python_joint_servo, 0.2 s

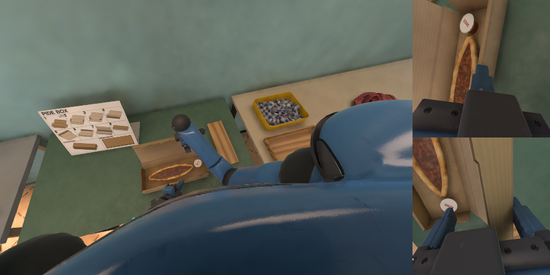R joints -29 11 110 -3 -115 -60, 449 -20 155, 11 0 -99, 99 -4 11, 93. L joints -33 -46 124 13 -32 -79, 262 66 69, 55 -50 -67, -76 3 -65, 0. Torso joints 733. Base. Camera 90 -20 841, 45 -15 -88, -31 -95 0
right.servo_j([-0.515, 0.188, 1.914, -0.058, -2.004, -1.039])
right.gripper.move(0.093)
left.servo_j([-0.571, -0.797, 2.170, 0.230, -0.553, -1.372])
left.gripper.move(0.000)
torso.move(0.733)
base.move(0.000, 0.000, 0.000)

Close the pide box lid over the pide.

right.servo_j([-0.529, 0.167, 1.950, -0.065, -2.013, -1.030])
left.servo_j([-0.557, -0.786, 2.156, 0.250, -0.570, -1.394])
